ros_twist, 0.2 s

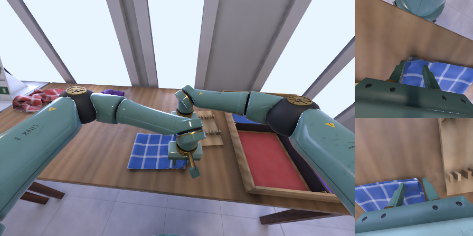R 549 20 27, -4 9 -100, 8 -99 -9, 46. L 405 9 26, 2 9 -100, -9 99 9, 46. Base. Head 5 45. Camera 191 7 494, 70 6 -71, 9 -100 0

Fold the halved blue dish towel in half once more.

right_twist: {linear: {x: -0.004, y: 0.004, z: -0.021}, angular: {x: -0.04, y: 0.00, z: 0.00}}
right_gripper: {position: 0.046}
left_twist: {linear: {x: -0.003, y: 0.000, z: -0.023}, angular: {x: 0.00, y: 0.00, z: 0.00}}
left_gripper: {position: 0.046}
cmd_vel: {linear: {x: 0.000, y: 0.000}, angular: {z: 0.00}}
head: {pan: 0.00, tilt: 0.00}
